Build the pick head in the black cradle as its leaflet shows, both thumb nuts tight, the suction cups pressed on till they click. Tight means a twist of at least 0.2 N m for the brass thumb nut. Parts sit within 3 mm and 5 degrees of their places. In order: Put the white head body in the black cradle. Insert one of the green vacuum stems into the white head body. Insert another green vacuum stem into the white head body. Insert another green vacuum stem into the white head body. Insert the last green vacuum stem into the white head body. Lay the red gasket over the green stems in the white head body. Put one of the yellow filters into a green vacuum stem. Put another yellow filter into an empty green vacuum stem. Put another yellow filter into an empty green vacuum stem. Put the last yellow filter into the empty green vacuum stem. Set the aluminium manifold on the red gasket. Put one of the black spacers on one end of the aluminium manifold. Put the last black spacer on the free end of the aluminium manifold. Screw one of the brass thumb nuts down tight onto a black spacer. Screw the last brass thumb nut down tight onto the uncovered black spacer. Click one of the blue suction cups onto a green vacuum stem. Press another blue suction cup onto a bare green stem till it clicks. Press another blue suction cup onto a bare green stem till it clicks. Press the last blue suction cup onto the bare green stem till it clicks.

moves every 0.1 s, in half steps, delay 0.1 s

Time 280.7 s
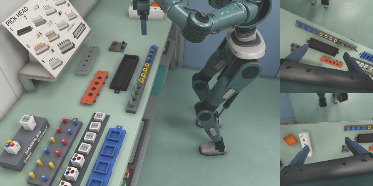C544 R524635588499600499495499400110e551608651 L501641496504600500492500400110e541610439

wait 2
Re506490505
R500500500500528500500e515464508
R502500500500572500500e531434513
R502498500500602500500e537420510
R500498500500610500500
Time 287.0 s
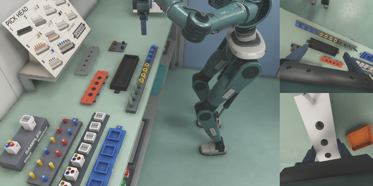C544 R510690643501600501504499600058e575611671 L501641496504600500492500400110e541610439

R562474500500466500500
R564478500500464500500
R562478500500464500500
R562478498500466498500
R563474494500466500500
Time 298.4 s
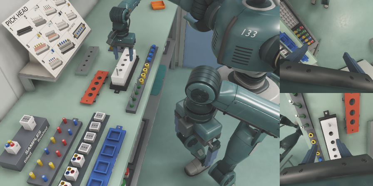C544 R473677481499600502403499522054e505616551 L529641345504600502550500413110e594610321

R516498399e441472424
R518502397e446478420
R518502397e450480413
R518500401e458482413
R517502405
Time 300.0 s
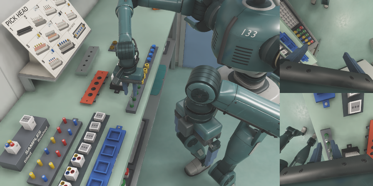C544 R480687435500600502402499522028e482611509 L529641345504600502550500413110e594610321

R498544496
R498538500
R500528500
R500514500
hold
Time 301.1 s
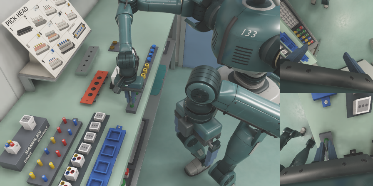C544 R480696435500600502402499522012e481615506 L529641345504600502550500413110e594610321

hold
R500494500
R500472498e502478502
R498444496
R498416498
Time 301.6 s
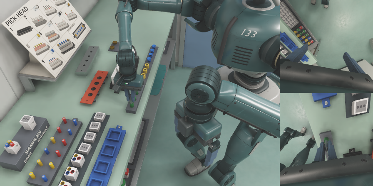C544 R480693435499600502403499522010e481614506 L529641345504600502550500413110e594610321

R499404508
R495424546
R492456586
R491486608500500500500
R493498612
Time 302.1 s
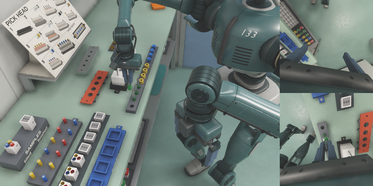C544 R479675443499600501402499522010e485607518 L529641345504600502550500413110e594610321

R493502614
R489498611e559520596
R487498613e566518589
R489500609
R491500610
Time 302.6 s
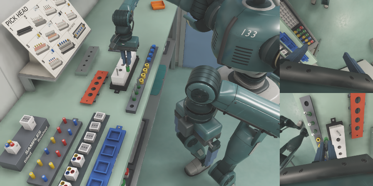C544 R476674476499600501402499522010e499612545 L529641345504600502550500413110e594610321

R493500610
R493500612
R491500610
R491504590
R494508564
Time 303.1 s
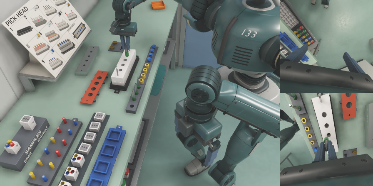C544 R474675505499600501402499522010e520622562 L529641345504600502550500413110e594610321

R496514536
R498518518
R501512506
hold
hold
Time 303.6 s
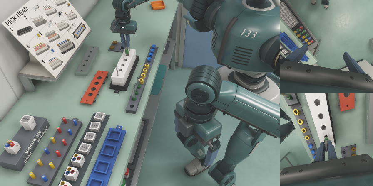C544 R473678512499600502402499522010e526625565 L529641345504600502550500413110e594610321

hold
hold
hold
R498502500
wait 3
R500502498
R500506498
R500510498
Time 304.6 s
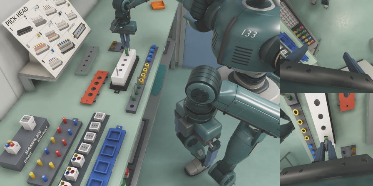C544 R473678512499600502402499522010e526625565 L529641345504600502550500413110e594610321

R500510498
R500510498
R500510498
R500508500
R500510498
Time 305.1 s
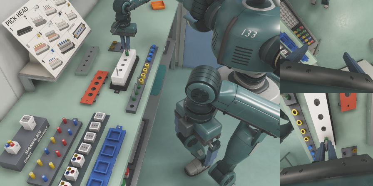C544 R473680511499600502402499522010e526625564 L529641345504600502550500413110e594610321

R500500500
hold
hold
hold
hold
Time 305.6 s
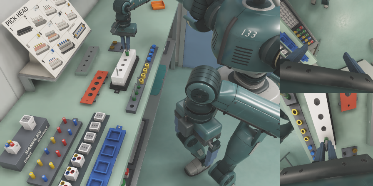C544 R473681511499600502402499522010e526625565 L529641345504600502550500413110e594610321

hold
R500492498
R500488498
R500490500
hold
hold
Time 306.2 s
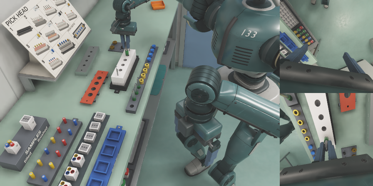C544 R473679511499600501402499522010e526625565 L529641345504600502550500413110e594610321

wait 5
R500502502
R500506504
R500510504
R500510502
R500510500
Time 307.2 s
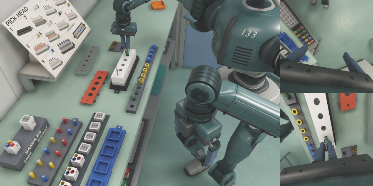C544 R473680512499600502402499522010e526625565 L529641345504600502550500413110e594610321

R500512500
R500510502
R500504502
hold
hold
R498516502
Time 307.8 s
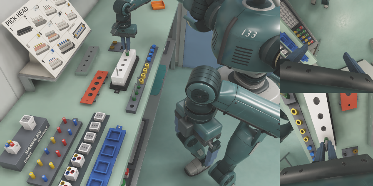C544 R473682512499600501402499522010e527625565 L529641345504600502550500413110e594610321

R498528502
R498528502
R500520502502500500514
hold
hold
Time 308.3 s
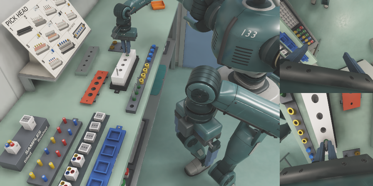C544 R473687512499600501402499522013e526624565 L529641345504600502550500413110e594610321

hold
R500496498
R500472498
R501446494
R505434472
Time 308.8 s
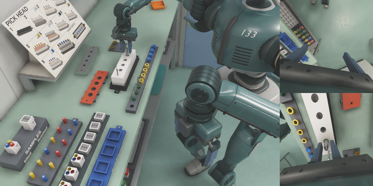C544 R473685512499600502402499522024e526624565 L529641345504600502550500413110e594610321

R510440443500500500503
R512470415
R514502399
R511516393
R509518390e422470438
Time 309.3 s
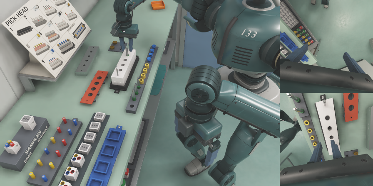C544 R476675495499600502402499522027e515620559 L529641345504600502550500413110e594610321

R511516391e423466428
R515514389
R516514395
R516514397
R516516399
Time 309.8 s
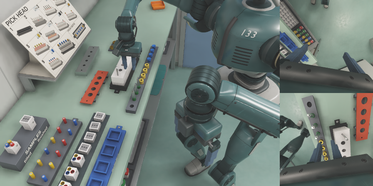C544 R479679466499600503402499522027e495612539 L529641345504600502550500413110e594610321

R515520405
R511526429e470494433
R504526460e484498458
R500516484e493504485
hold
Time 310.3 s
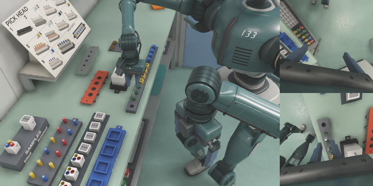C544 R483685446499600502403499522027e485611519 L529641345504600502550500413110e594610321

hold
hold
R498514498
R498530498
R498542498
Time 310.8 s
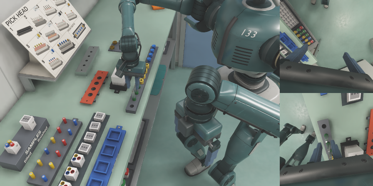C544 R482686445499600502402499522027e485612518 L529641345504600502550500413110e594610321

R498544498
R500538500
R500526500
R500514500
hold
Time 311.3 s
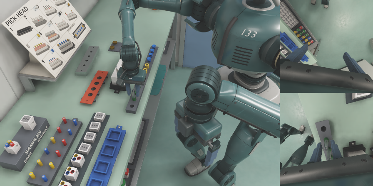C544 R482696445499600502402499522027e484616516 L529641345504600502550500413110e594610321

hold
R500500500498500500472
hold
hold
hold
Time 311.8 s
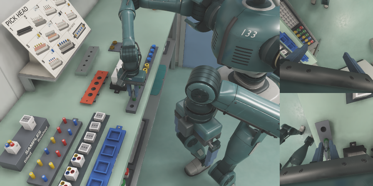C544 R482697445499600501402499522013e484616517 L529641345504600502550500413110e594610321

hold
hold
R500496500
R498472498
R496444498
R498420500e507460511
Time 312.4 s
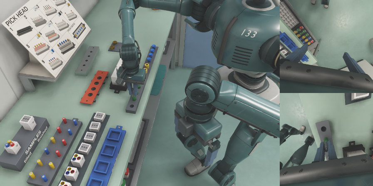C544 R482695444499600501402499522011e484616517 L529641345504600502550500413110e594610321

R499408508
R494422536
R490446565
R483474589
R480492597
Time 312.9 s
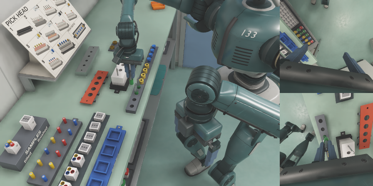C544 R480675454499600501402499522011e488609526 L529641345504600502550500413110e594610321

R478500598
R480502601
R480504601
R480506603
R478506602502500500500
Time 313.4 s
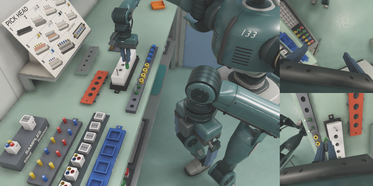C544 R475675478499600500402499522011e503615548 L529641345504600502550500413110e594610321

R478506600
R484508577
R493510550
R497512526
R499514512
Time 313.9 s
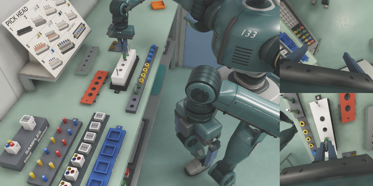C544 R471677500499600501402499522011e516621560 L529641345504600502550500413110e594610321

R500512504
hold
R500500500
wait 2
R500504500
R500508502
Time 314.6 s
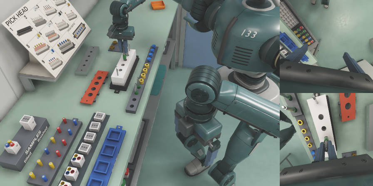C544 R471679501499600501402499522011e518621560 L529641345504600502550500413110e594610321

R500510502
R500508502
R500510500
R500510500
hold
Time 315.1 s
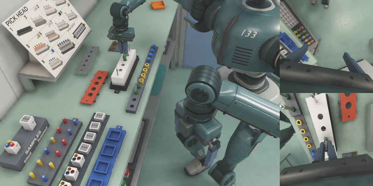C544 R471681502499600501402499522011e518621560 L529641345504600502550500413110e594610321

hold
R498500500
hold
R498502500
R498514500
R498526502
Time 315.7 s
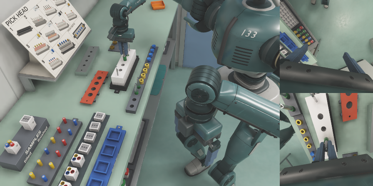C544 R471682502500600501402499522011e518621560 L529641345504600502550500413110e594610321

R500526502
R500518500500500502514
R500510500500500502513
hold
hold
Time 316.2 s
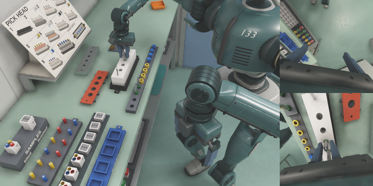C544 R471687502499600501402499522024e518621560 L529641345504600502550500413110e594610321

R502496500
R502476500
R502452496
R506438478
R512438457500500500504
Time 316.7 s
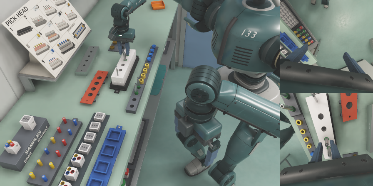C544 R471680501499600501403498522024e518621561 L529641345504600502550500413110e594610321

R521466432
R529498412e446478458
R530516404e439472450 Le502498500
R530520404
R527518406
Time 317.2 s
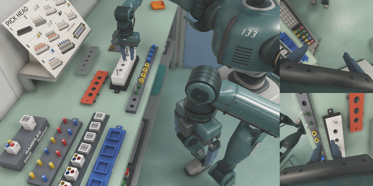C544 R478676481498600502402498522028e507617552 L529641345504600502550500413110e594610321

R527518406
R525520408
R520522418
R514524441e467492445
R508524465
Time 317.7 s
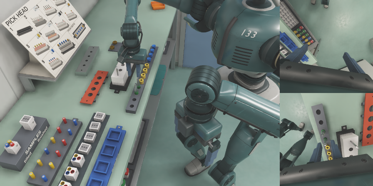C544 R484681459499600502402498522028e491612533 L529641345504600502550500413110e594610321

R501516486
hold
hold
hold
R500514500
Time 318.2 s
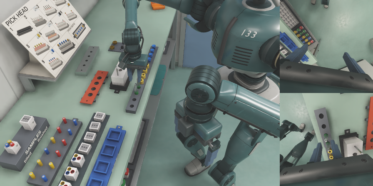C544 R485684455499600501402498522028e489612529 L529641345504600502550500413110e594610321

R500530500
R500544498500500498500
R500548498
R502540498
R502528498
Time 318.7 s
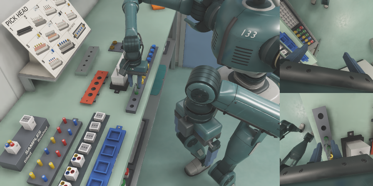C544 R485694455499600501402499522028e488615527 L529641345504600502550500413110e594610321

R502514498
hold
hold
R500500500500500500472
hold
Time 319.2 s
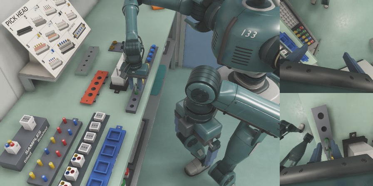C544 R485696454499600501402499522028e487616526 L529641345504600502550500413110e594610321

hold
hold
hold
hold
R500494500
R500468500
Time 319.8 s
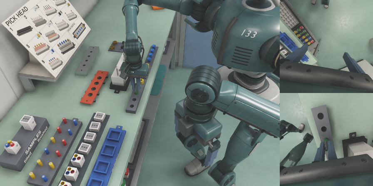C544 R485696454499600501402499522010e487616526 L529641345504600502550500413110e594610321

R498442504
R487432533
R473438566e540480566
R463454591e552494580
R458468600
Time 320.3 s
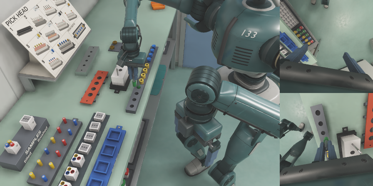C544 R482683461499600501402499522010e492613535 L529641345504600502550500413110e594610321

R456478604
R456482602
R463488589
R473494568
R484504539
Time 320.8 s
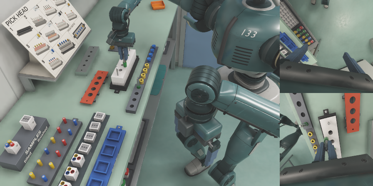C544 R471677487500600500402499522010e508617553 L529641345504600502550500413110e594610321

R490512519
hold
R498504502
hold
hold
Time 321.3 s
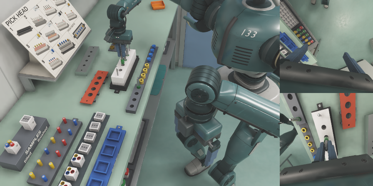C544 R469679493499600501402499522010e510618555 L529641345504600502550500413110e594610321

R500502498
R498506496502502500500
R498510496
R500512498
R502512500
R502510500
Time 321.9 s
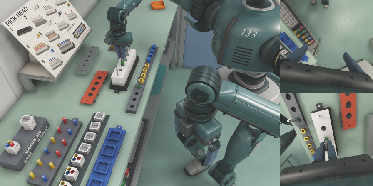C544 R469680492499600502403499523010e509618555 L529641345504600502550500413110e594610321

R502508500
hold
hold
hold
R500514500
R498528500
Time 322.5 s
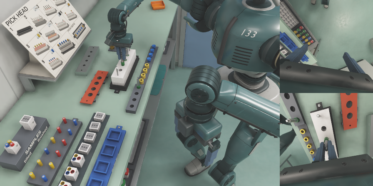C544 R469682492499600502403498523010e510619555 L529641345504600502550500413110e594610321

R498528502
R500518502500500500514
R502508502
hold
hold
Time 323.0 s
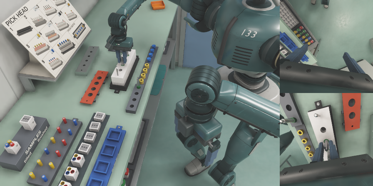C544 R469687492499600502403499523022e509619555 L529641345504600502550500413110e594610321

R500496500
R500472498
R503446494
R519440474
R535452451500500500503
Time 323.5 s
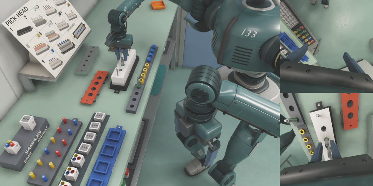C544 R469682492499600502403499523024e510619555 L529641345504600502550500413110e594610321

R547484428
R553516415e454478455
R557536409e447480447
R554538417e449482443
R540538440
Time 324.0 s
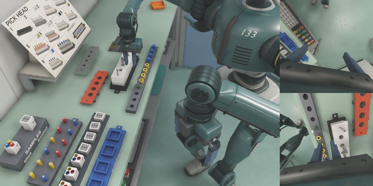C544 R481679474499600502403498523024e500614546 L529641345504600502550500413110e594610321

R522532464
R510520485
hold
hold
R500522500
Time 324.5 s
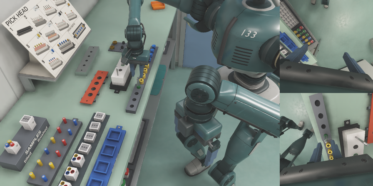C544 R487686465499600502403499523027e494614538 L529641345504600502550500413110e594610321

R500544500498498500500
R500550500
R500540498
R500524498
hold
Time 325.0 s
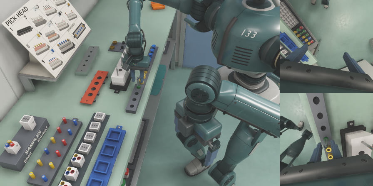C544 R487695464499600501402499522027e493616536 L529641345504600502550500413110e594610321

hold
R500500500500500500472
hold
hold
hold
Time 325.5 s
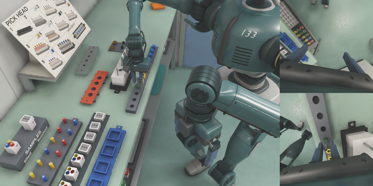C544 R487696464499600501402499522016e493617536 L529641345504600502550500413110e594610321

hold
hold
R500494500
R502470498
R498442500
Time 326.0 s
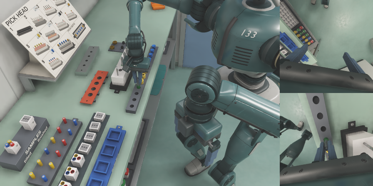C544 R487695464499600501402499522010e493617536 L529641345504600502550500413110e594610321

R476430520
R452434543
R432446562
R425460569
R432474562500500500500
